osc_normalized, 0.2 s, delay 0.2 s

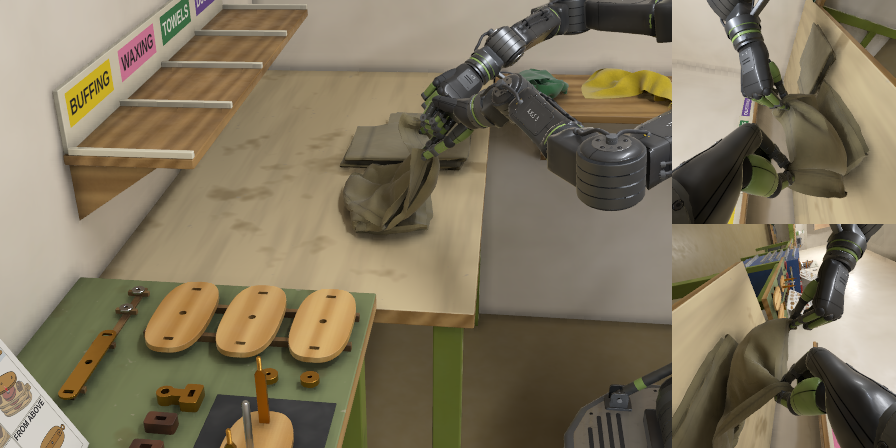R 568 -61 168, 71 0 -71, 17 97 17, 0, tips 15 43 125, 16 58 126, 7 45 63, -11 43 56, -22 42 51. L 554 88 181, 68 8 -73, -30 94 -18, 0, tips 14 -36 125, 17 -52 126, 6 -45 63, -10 -43 55, -22 -42 51. Base. Camera 420 1668 855, 17 -87 -46, -98 -17 -4

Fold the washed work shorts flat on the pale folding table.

[-0.135, 0.007, -0.122, -0.015, -0.043, 0.005, 1.00, 0.000, 0.000, 0.000, 0.000, 0.000, 0.000, 0.000, 0.000, 0.000, 0.000, 0.000, 0.000, 0.000, 0.000, 0.000, -0.144, -0.002, -0.146, 0.011, -0.022, 0.012, 0.99, 0.000, 0.000, 0.000, 0.000, 0.000, 0.000, 0.000, 0.000, 0.000, 0.000, 0.000, 0.000, 0.000, 0.000, 0.000, 0.000, 0.000, 0.000]
